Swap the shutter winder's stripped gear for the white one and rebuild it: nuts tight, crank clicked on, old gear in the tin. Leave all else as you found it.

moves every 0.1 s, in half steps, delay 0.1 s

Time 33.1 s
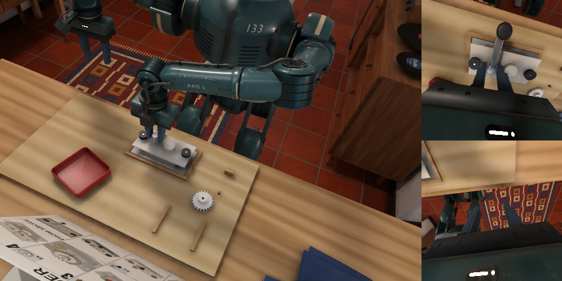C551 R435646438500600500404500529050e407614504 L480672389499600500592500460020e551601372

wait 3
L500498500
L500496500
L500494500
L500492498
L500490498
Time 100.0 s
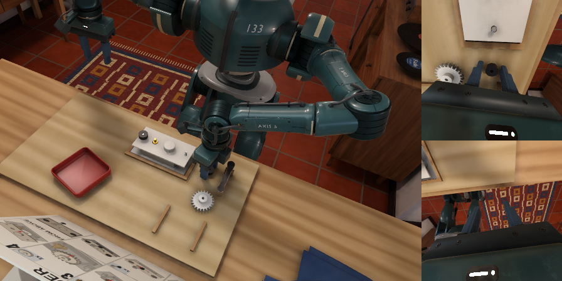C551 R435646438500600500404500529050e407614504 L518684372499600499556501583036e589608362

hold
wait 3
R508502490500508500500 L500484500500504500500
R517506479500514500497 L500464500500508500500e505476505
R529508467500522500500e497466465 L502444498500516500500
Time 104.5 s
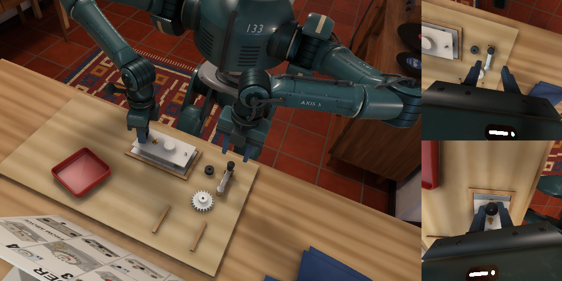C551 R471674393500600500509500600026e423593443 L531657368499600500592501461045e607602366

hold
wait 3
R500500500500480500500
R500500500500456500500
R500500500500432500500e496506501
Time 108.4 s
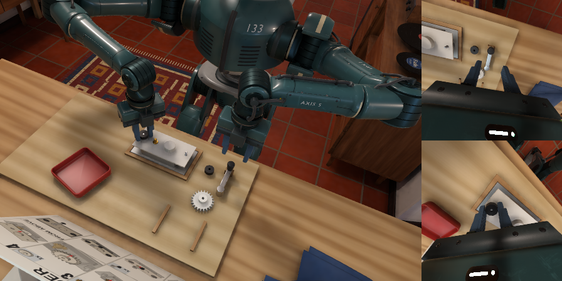C551 R471674393500600500587501549026e417610443 L531657368499600500592501461045e607602366

R500500502500502500514
R500500502500502500507
L500500500
hold
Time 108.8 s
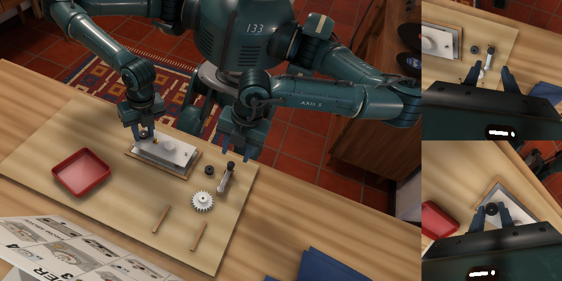C551 R471674393500600500587500549033e417610444 L531657368499600500592501461045e607602366

hold
hold
R500500500500504500500
R500500500500522500500
R500500500500546500500
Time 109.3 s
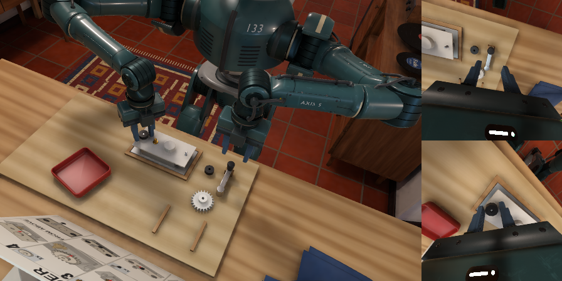C551 R471674393500600500590501543033e417610444 L531657368499600500592501461045e607602366

R500500500500574500500e502490500
R500500500500598500500
R500500498500608500500
R500500498500610500500e502490500
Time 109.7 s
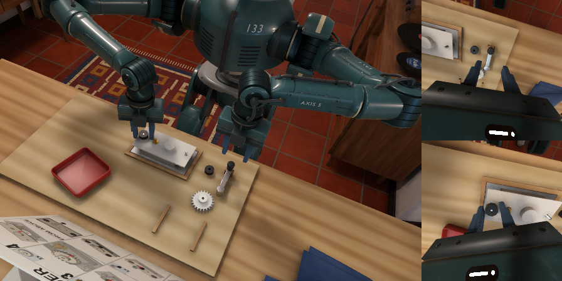C551 R471674393499600500598501480033e417608443 L531657368499600500592501461045e607602366

R500500500500612500500
R500500502500610500500
R500500500500610500500e502488500
R500500500498610500500
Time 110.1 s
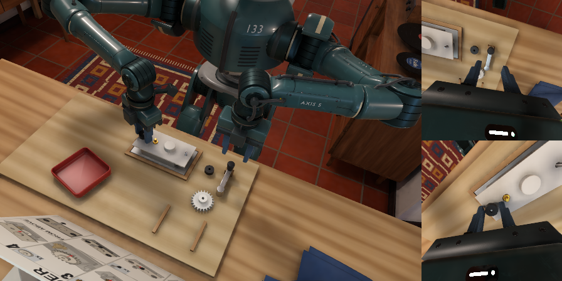C551 R471674393500600500561501421033e417607443 L531657368499600500592501461045e607602366

R500500500498610500500
R500500500500610500500e502490500
R500500500500610500500
R500500500500610500500
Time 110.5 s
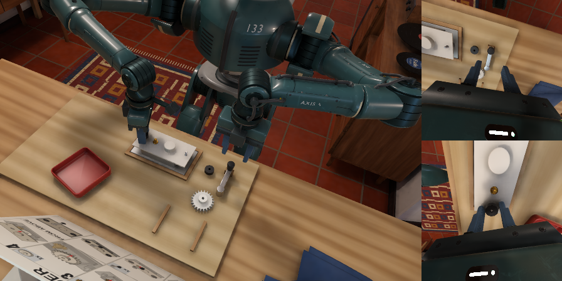C551 R471674393500600500475500403033e418604443 L531657368499600500592501461045e607602366

R500500502500610500500e504488501
R500500500500612500500
R500500500500610500500
R500500500500610500500e504484501
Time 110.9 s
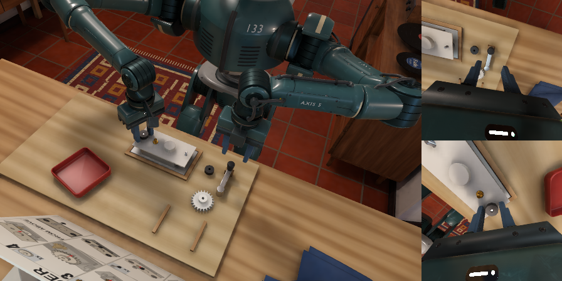C551 R471674393500600500413500451033e419602443 L531657368499600500592501461045e607602366

R500498500500610500500
R500498500500610500500
R500500500500610500500
R500500500500610500500e508482500
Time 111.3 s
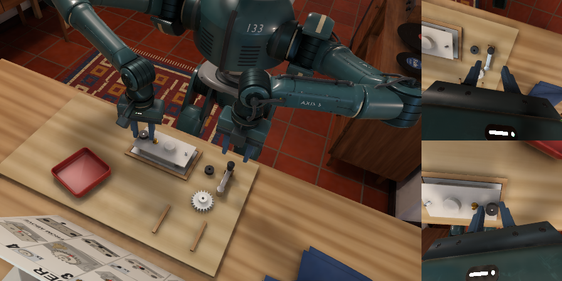C551 R471674393500600500404500529033e420599444 L531657368499600500592501461045e607602366

R500500500500610500500
R500500500500610500500
R500500500500610500500
R500500500500610500500e511480498
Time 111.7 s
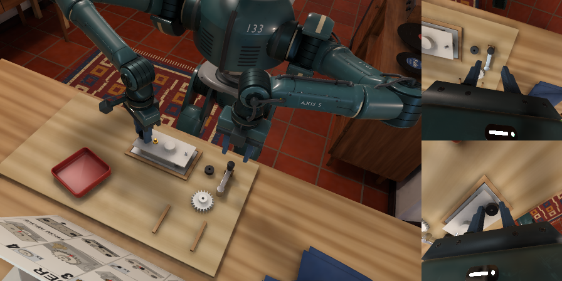C551 R471674393500600500455500589033e421596444 L531657368499600500592501461045e607602366

R502500500500610500500
R502500500500608500500
R500500500500588500500
R500500500500564500500
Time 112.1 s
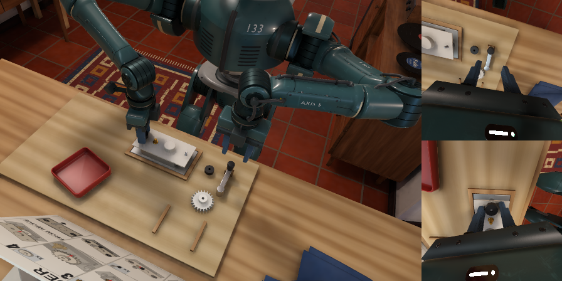C551 R471674393500600499527500596033e423592444 L531657368499600500592501461045e607602366

R500500500500536500500
hold
hold
R500500500502498500467
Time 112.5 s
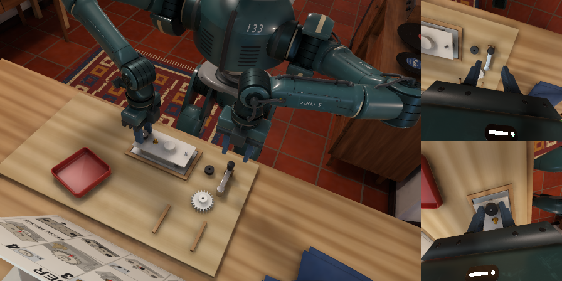C551 R471674393500600499542501591033e423591444 L531657368499600500592501461045e607602366

hold
R500500500500500500500
hold
hold
hold
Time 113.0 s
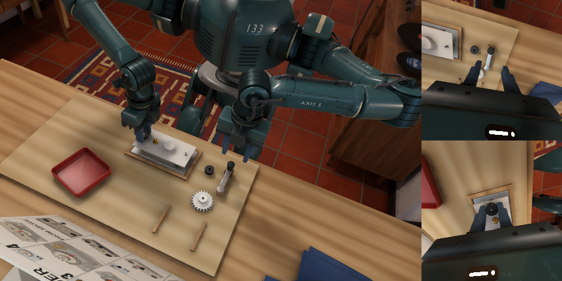C551 R471674393500600500542500591026e423591443 L531657368499600500592501461045e607602366

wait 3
R500500500500478500500
R500500500500452500500
R500500500500424500500e496508501
R500500500500402500500
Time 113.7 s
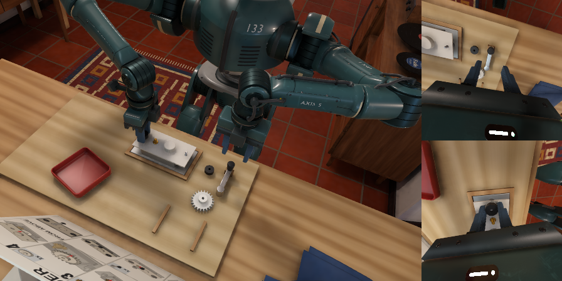C551 R471674393500600500511500599026e423592443 L531657368499600500592501461045e607602366

R500500500500390500500
R500500500500388500500
R500500500500390500500
R500500500500390500500e494512501
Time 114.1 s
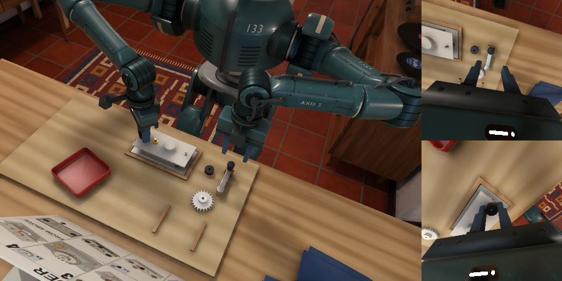C551 R471674393500600500436500577026e421597444 L531657368499600500592501461045e607602366

R500500500500390500500
R500500500500390500500
R500500500500390500500
R500500498500390500500e496512499
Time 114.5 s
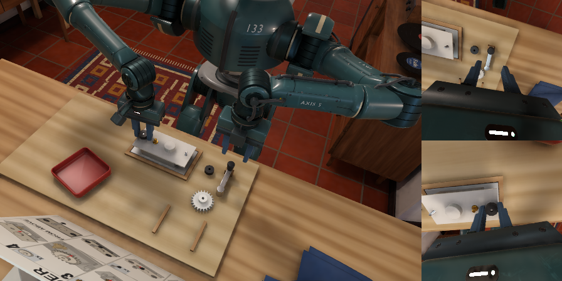C551 R471674393500600500400500507026e419600444 L531657368499600500592501461045e607602366

R500500498500390500500
R500500498500390500500
R502500498500390500500e498510498
R502500498500388500500
